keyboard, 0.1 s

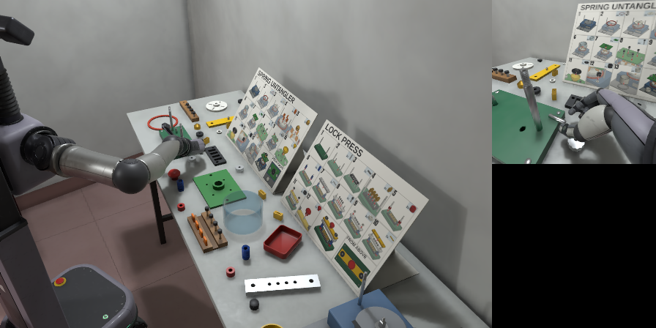R -210 848 1338, -26 71 66, 93 0 37, 11, tips 12 22 105, 13 56 106, 6 37 62, -8 34 56. Base. Camera 887, -1 57 82, 100 2 0

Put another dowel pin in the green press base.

> f1 w1 x1
